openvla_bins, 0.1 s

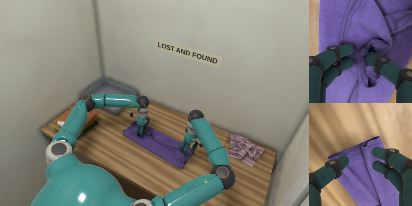R 182 248 1246, -3 78 63, -82 34 -46, 34, tips 0 -26 146, 12 25 147, -12 25 147. L -71 178 1446, -3 78 63, 43 -55 71, 18, tips 0 18 145, 12 -18 146, -12 -18 146. Base. Camera 1885, 4 -78 -63

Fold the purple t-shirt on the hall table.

128 128 128 128 128 128 68 128 128 128 128 128 128 128 128 128 128 128 128 128 128 128 0 128 123 125 128 133 126 128 132 126 128 128 128
